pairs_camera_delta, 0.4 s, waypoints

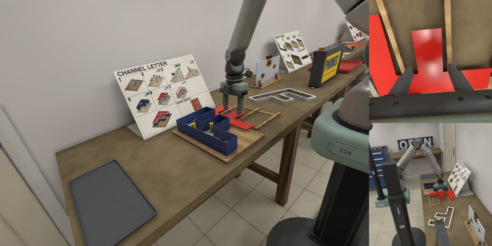R 210 -58 792, 5 92 40, 58 29 -76, 65. Camera 1148, -12 -89 -44

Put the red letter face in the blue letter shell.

position x=+0 y=+16 z=+7 rotation rx=+0.8 ry=+0.3 rz=+0.3 grip=-3
